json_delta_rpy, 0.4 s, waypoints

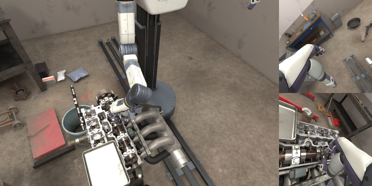R 431 -440 744, 0 0 -100, -58 -81 0, 7, tips 18 31 106, 18 61 108, 7 45 63, -10 41 57, -22 42 51. L 626 -13 1257, 0 0 -100, -100 0 0, 96, tips 15 12 123, 21 -106 124, 4 -106 125, -13 -107 122, -28 -104 102. Base. Camera 920 -563 1474, -61 29 -74, 44 90 -1

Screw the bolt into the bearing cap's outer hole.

{"right": {"position": {"x": -0.7, "y": -2.6, "z": 0.1}, "rotation": {"roll": 0.2, "pitch": -0.2, "yaw": 51.5}, "grip": 0.08, "thumb": {"thumb_x": -1.0, "thumb_y": 0.0, "thumb_z": 1.0}, "index": {"index_x": 0.1, "index_y": 1.5, "index_z": 0.0}, "middle": {"middle_x": -1.0, "middle_y": -1.1, "middle_z": 10.0}, "ring": {"ring_x": 0.0, "ring_y": -1.0, "ring_z": 6.0}, "little": {"little_x": 0.2, "little_y": -2.5, "little_z": 5.4}}, "left": {"position": {"x": -1.4, "y": -0.3, "z": 1.0}, "rotation": {"roll": 0.0, "pitch": -0.1, "yaw": 0.0}}, "base": {"forward": -0.2, "left": 0.0, "turn_left": 0.0}}
